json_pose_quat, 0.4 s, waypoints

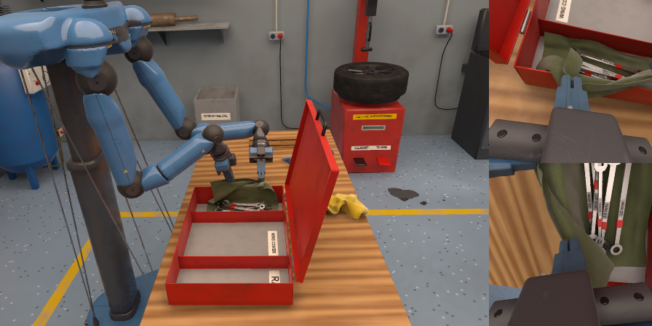R 429 -28 129, 19 29 -94, 0 -95 -30, 1. L 549 15 108, -1 -79 -62, -100 1 1, 2. Base. Camera 547 -1281 834, -4 89 -45, 100 3 -4
{"right": {"position": [0.429, -0.028, 0.129], "rotation": [0.151, -0.984, 0.016, -0.093], "gripper": 0.001}, "left": {"position": [0.549, 0.015, 0.108], "rotation": [0.313, 0.635, -0.636, 0.308], "gripper": 0.002}, "base": [0.000, 0.000, 0.000]}

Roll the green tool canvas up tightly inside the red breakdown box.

{"right": {"position": [0.422, 0.011, 0.124], "rotation": [0.067, -0.994, 0.006, -0.087], "gripper": 0.002}, "left": {"position": [0.550, 0.015, 0.108], "rotation": [0.309, 0.636, -0.637, 0.307], "gripper": 0.000}}
